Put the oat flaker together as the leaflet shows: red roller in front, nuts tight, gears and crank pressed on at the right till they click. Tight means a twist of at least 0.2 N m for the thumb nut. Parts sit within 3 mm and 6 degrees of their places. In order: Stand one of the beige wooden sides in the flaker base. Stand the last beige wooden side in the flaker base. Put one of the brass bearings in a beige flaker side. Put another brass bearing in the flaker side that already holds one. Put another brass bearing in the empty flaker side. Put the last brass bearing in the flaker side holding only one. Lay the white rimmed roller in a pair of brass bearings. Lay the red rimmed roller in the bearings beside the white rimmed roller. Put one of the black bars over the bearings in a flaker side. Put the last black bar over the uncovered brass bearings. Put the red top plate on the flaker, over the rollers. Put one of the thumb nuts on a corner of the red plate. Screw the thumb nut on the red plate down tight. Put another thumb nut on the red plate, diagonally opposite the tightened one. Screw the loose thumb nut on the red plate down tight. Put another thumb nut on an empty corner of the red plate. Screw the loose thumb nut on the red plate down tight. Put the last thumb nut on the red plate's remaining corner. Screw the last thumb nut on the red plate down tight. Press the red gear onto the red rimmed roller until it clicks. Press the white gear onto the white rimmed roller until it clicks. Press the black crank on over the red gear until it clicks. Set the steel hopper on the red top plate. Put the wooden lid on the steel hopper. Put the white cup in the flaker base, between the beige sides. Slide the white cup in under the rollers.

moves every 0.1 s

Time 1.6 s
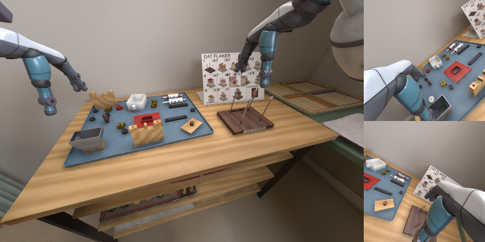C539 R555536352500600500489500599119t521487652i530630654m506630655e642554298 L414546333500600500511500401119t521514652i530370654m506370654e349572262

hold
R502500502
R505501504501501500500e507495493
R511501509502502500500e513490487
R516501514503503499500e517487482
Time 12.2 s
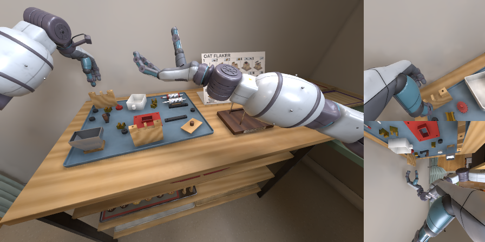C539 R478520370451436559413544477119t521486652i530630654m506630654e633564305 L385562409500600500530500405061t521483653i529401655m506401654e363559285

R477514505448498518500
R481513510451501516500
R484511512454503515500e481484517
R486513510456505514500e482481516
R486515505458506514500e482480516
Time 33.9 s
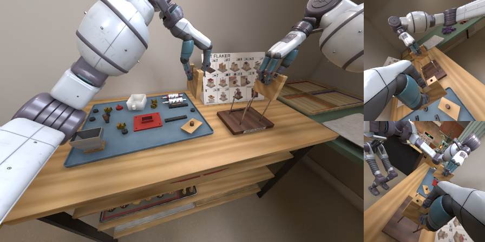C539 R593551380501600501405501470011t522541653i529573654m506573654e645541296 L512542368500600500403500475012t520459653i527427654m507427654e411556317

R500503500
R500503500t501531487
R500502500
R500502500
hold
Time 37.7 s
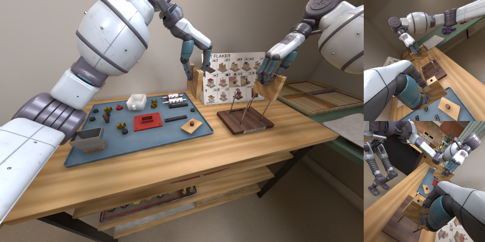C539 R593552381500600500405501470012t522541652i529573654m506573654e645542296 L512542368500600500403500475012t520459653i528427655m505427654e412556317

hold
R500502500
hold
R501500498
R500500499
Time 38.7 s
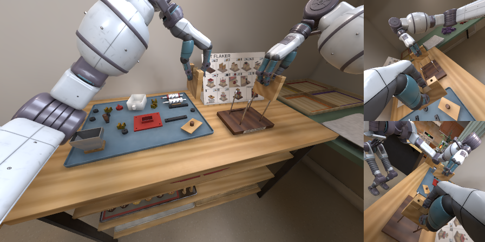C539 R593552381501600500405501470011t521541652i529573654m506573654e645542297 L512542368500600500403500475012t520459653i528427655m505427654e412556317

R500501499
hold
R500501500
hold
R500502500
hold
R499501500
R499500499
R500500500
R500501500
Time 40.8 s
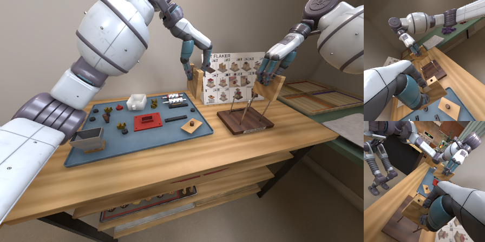C539 R593552381501600500404501470012t521541652i529573654m506573654e644542297 L512542368500600500403500475012t520459653i528427655m505427654e412556317

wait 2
R500501500
Rt502531488i500477490m500490496
R500502500
R500503500500501500500
R500503500499502500500
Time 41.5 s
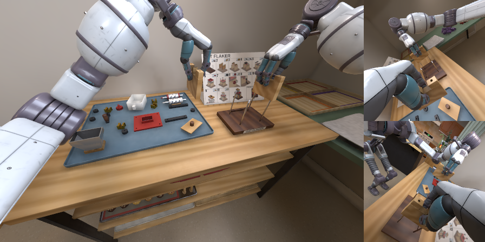C539 R593552381501600500404501471012t521541653i529573654m506573654e644543297 L512542368500600500403500475012t520459653i528427655m505427654e412556317

R500503501498501499500
R500502501
R500502500499500499500
hold
R500501500
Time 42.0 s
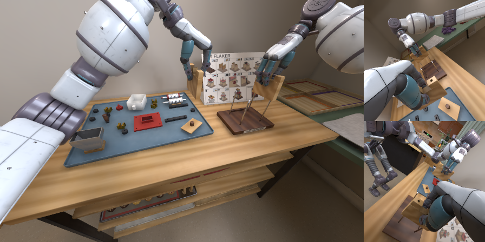C539 R593552381502600498404501472012t521541653i529573654m506573654e644542298 L512542368500600500403500475012t520459653i528427655m505427654e412556317

R501500500
Lt503467487i501524489m501509496
R500500499
R499499499
Li504526489
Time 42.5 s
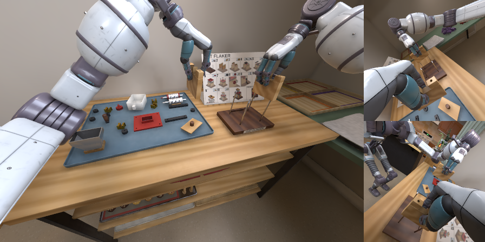C539 R592552381502600498404501472012t521541653i529573654m506573654e643542298 L512542368500600500403500475012t519459653i525428654m505427654e412556317

R499500500
R499501500
Li505527488
R500502499
R500502500
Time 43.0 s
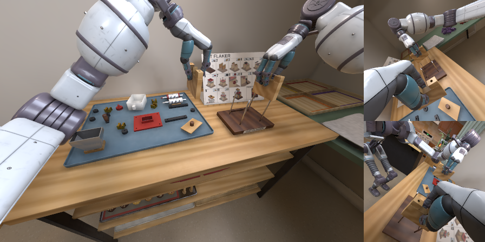C539 R592552381502600498404502472012t521541653i528573654m506573654e643542298 L512542368500600500403500475012t519459653i526428654m505427654e412556317

R500501500 Li503526489
R499500501
R500500502 Li501523490
R501499501 Li495515493m501512495
Lt507466487i494513494
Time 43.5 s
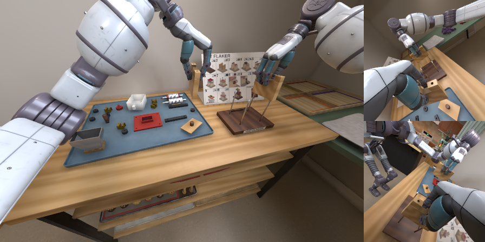C539 R592552381502600498404501472012t521541653i529573654m506573654e643542298 L512542368500600500403500475012t517459653i532429654m505425655e412556317

R499500501t503531488m501489495 Lt508467487i496516493
R499501500 Li498520491
R500502500
R500502501
R500502500 Lt509468487i499521491
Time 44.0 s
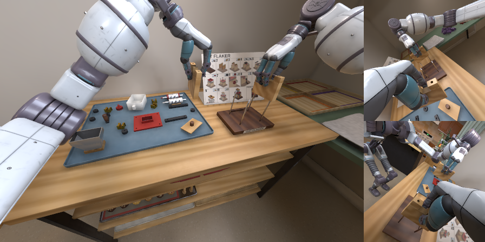C539 R592553381502600498404501472012t521541653i529573654m506573654e643543298 L512542368500600500403500475012t517459653i531428654m505425655e411556317

hold
R500502500500501500500
Lt509467487i497519492
R500502500
hold
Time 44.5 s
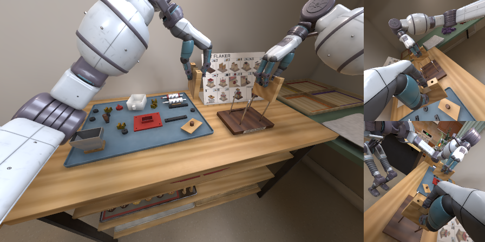C539 R592554381502600498404501473012t521541653i529572654m506573654e644543297 L512542368500600500403500475012t518459653i533428654m505425655e412556317

R500502501 Lt510467487
Li497520491
R500502500
hold
R500502500
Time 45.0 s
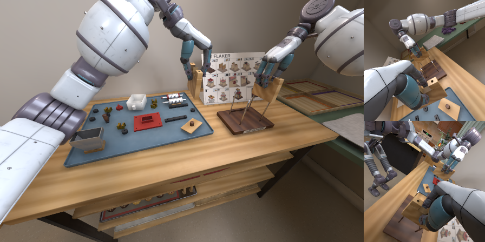C539 R592554381502600498404501473012t521541653i529573654m506573654e644543297 L512542368500600500403500475012t519459653i533428654m505426655e412556317

hold
R500502500 Lt510467487i496521491
hold
R500501500
R500501500 Li499524490
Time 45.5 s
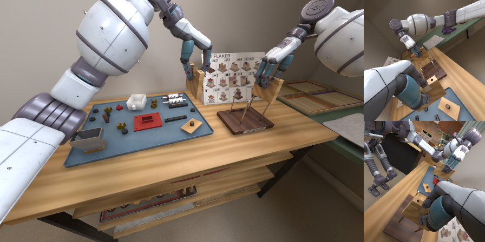C539 R592555381502600498404501473012t521541653i529572654m506573654e644544297 L512542368500600500403500475012t522459653i529427655m505428654e412556317

R500502500
hold
R500501500 Li502525489m500507496
R500501500501500500500
R500502500
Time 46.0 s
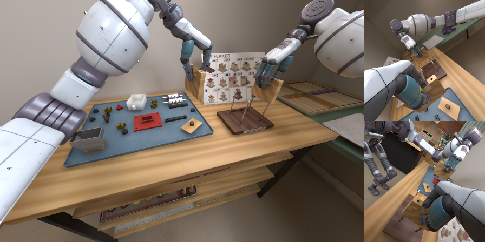C539 R592556381502600499404502473012t521541653i529572654m506573654e645544296 L512542368500600500403500475011t524460653i527427654m505429653e412556317

hold
R500502500 Lt504466486m501506498
R500502500500500499500
hold
R500501500
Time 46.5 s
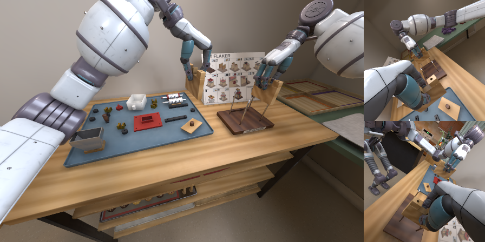C539 R593557381503600499404502473012t521540653i529572654m506573654e645544296 L512542368500600500403500475011t523459653i528427654m505429654e412556317

R500501500
R500502500
R500502500500500501500
R500502500 Lt503467486
hold
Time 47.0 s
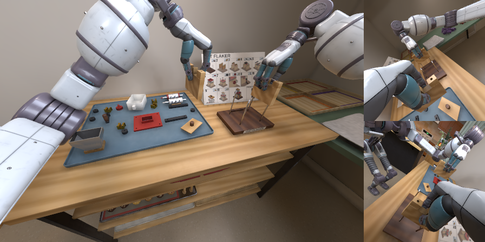C539 R593557380502600499404501473012t521540653i529572654m506573654e645545296 L512542368500600500403500475011t523459653i528427654m505429654e411556317

R500501500501500500500
R500501500
R500502500
hold
R499502500 Lt502467487
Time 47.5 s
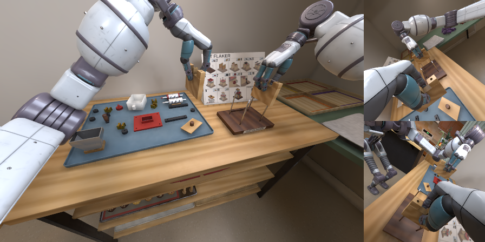C539 R593558380502600500404502473012t521540653i529572654m506573654e646545295 L512542368500600500403500475011t523459653i528427654m505428654e411556317

R499502500
hold
R500502500
hold
R500502500500500501500
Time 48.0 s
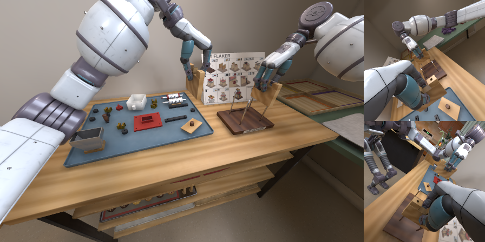C539 R593559380502600500404502473012t521540653i529572654m506572654e646546295 L512542368500600500403500475011t522459653i528427654m505428654e412556317

hold
R500502500
hold
R500501500
R500501500 Lt502467486
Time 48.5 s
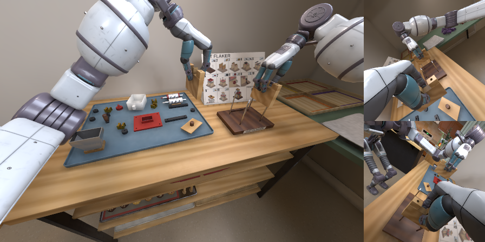C539 R593560380501600500404501473012t521540653i529572654m506573654e646546295 L512542368500600500403500475011t522459653i528427654m505428654e412556317

R500501500501500500500
R500501500
R500501500
R500502500
hold
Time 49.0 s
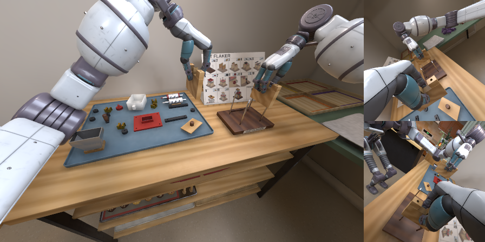C539 R593561380501600501404501473012t521540653i529572654m506573654e647547294 L512542368500600500403500475012t521459653i528427654m505427654e412556317

R500502500
Lt502468487m501509496
R500502500
hold
R500501500
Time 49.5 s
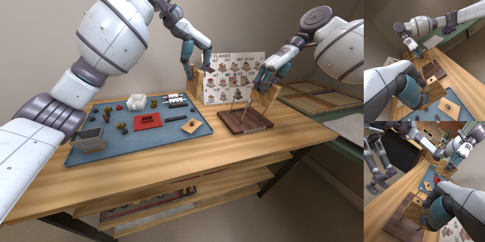C539 R593561380501600501404501473012t521540653i529572654m506573654e647547294 L512542368500600500403500475012t521459653i528427654m505427654e412556317

R500501500
R500502500
hold
R500502500
R500502500
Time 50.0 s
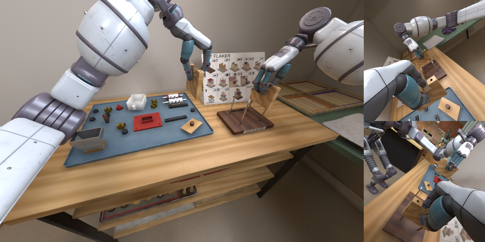C539 R593562380501600501404501473012t521540653i529572654m506573654e647547294 L512542368500600500403500475012t521459653i528427654m505427654e412556317

R500502500
R500502500500500501500
R500502500
R500502500
R499501500
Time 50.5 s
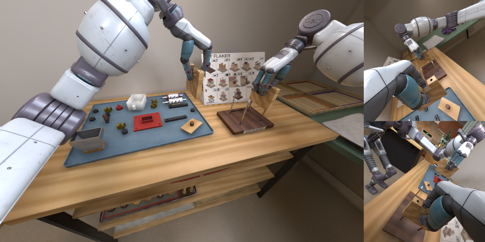C539 R593564380500600501404500473012t521540653i529572654m506573654e647548293 L512542368500600500403500475012t521459653i528427654m505427654e411556317

R499502500
R500502500
R500502500
R500501500 Lt501468487
R500501500
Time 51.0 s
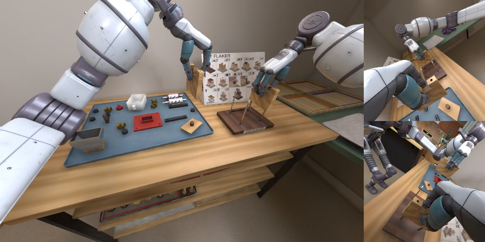C539 R593564380500600501404500473012t521540653i529572654m506572654e647548293 L512542368500600500403500475012t520459653i528427654m505427655e412556317

hold
hold
hold
R500501500
R500504500
R500506501
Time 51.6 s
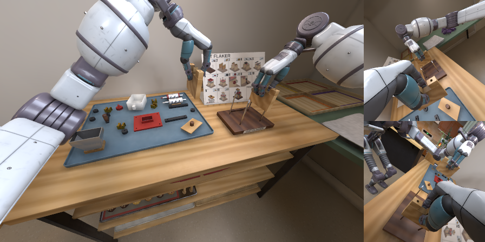C539 R593565380500600501404500473012t521540653i529572654m506572654e648549293 L512542368500600500403500475012t520459653i528427654m505427655e412556317

R500506501
R500506501
R500506501
R500506501
R500506501
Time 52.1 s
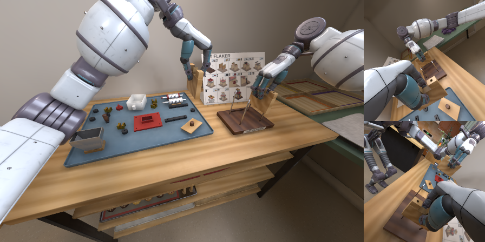C539 R593569380500600501404500473012t521540653i529572654m506573654e648550292 L512542368500600500403500475012t520459653i528427654m505427655e412556317

R500506501
R500506501
R499506501
R499506501
R500506501t504531488m500489495
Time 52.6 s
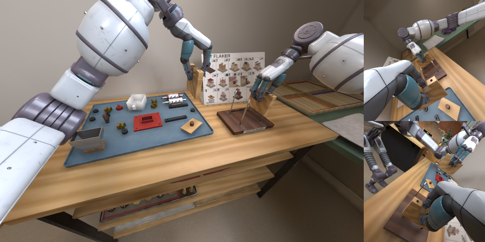C539 R593572380500600501404500473012t521540653i529572654m506572654e648551292 L512542368500600500403500475012t520459653i528427654m505427655e411556317

R500507501
R500506501
R499506501
R499506501
R499506501
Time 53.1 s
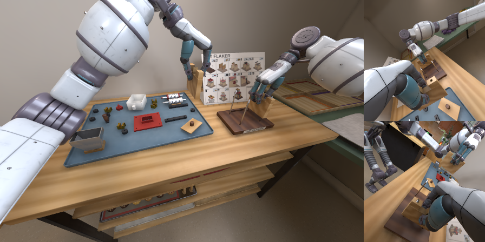C539 R593575380500600501404500473012t522540653i529572654m506572654e648553291 L512542368500600500403500475012t520459653i528427654m505427655e411556317

R499506500
R499506500
R500506500
R500505500
R500505500
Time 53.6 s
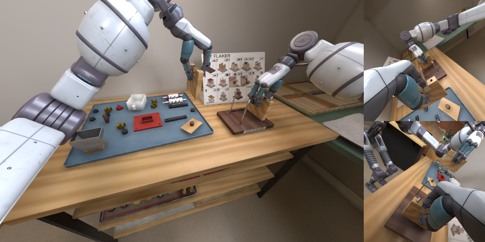C539 R593578380500600501404500473012t522540653i529572654m506572654e649554291 L512542368500600500403500475012t520459653i528427654m505427655e411556317

R500504501
R499503501
R499503500
R499503499
R499503499
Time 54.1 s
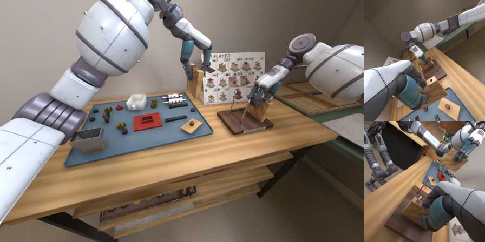C539 R593580380500600501404500473012t522540653i529572654m506572654e649555290 L512542368500600500403500475012t520459653i528427654m505427655e411556317

R499503500
R499503500e501497499
R500503500
R500503500
R500503500
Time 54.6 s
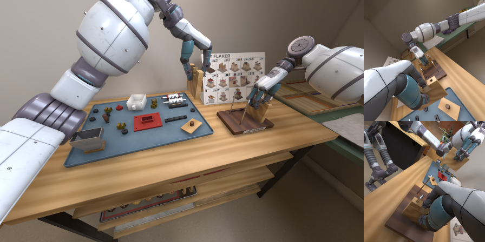C539 R593582380500600501404500473012t522540653i529572654m506572654e649554290 L512542368500600500403500475012t520459653i528427654m505427655e412557317

hold
hold
R500500500
hold
hold
hold
R500499500
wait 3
R500500500t502526491i501482493m500492496
Rt501510498i500493498m500497499
Rt500499500i499500500m501500500 Lt503468487i502524490m500511495
Ri499501500m500501500
Li500522491
